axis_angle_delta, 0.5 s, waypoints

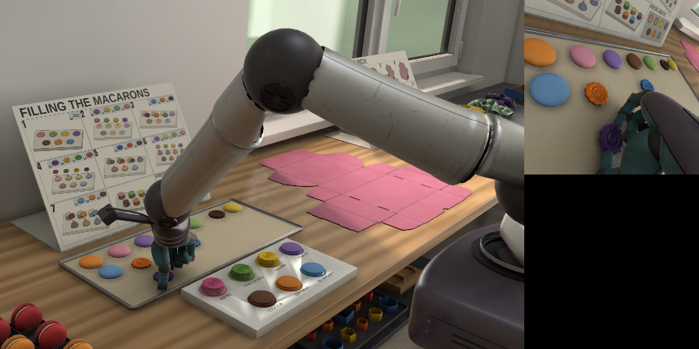R 646 87 -1, 0 0 -100, 67 -74 0, 20, tips 17 22 106, 17 71 107, 7 43 73, -10 41 65, -21 39 59. Camera -111 797 599, 57 -74 -34, -77 -63 7

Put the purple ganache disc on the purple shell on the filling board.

position: -0.5 -1.1 2.5; rotation: 0.30 0.84 0.45 0.1; gripper: 0.4; thumb: 0.1 0.9 -0.2; index: 0.1 -0.8 -0.1; middle: 0.0 0.0 -0.6; ring: 0.0 0.0 -0.6; little: 0.1 0.0 -0.5
